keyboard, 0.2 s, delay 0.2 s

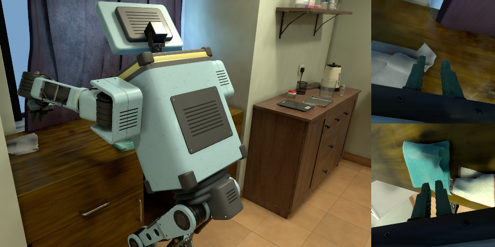R -229 571 1381, -43 78 -46, 53 63 57, 9. L -737 527 1375, -48 84 26, 63 12 77, 26. Base. Camera 1399, 1 36 93, 100 -4 0

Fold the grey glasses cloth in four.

R> d1 r25 w1 i5 l5
